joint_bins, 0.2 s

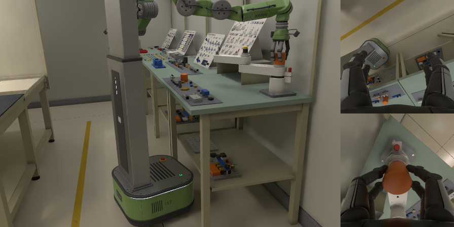R joints 29 28 41 28 139 119 -90, 567 -470 970, 0 0 -100, -94 -34 0, 37, tips 19 -26 145, 18 27 146, -18 25 146, -18 -25 145. L joints 100 -27 67 77 110 159 -123, 22 538 993, 0 0 -100, 68 73 0, 126, tips 18 74 147, 18 -74 147, -18 -74 147, -18 74 147. Torso joints 810. Base. Camera -659 -1601 1196, 43 85 -30, 88 -46 -4

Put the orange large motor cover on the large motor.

128 129 124 128 130 125 130 44 128 128 128 128 128 128 128 128 128 128 128 128 128 128 128 128 128 128 128 255 128 128 128 128 128 128 128 128 128 128 128 128 128 128 128 128
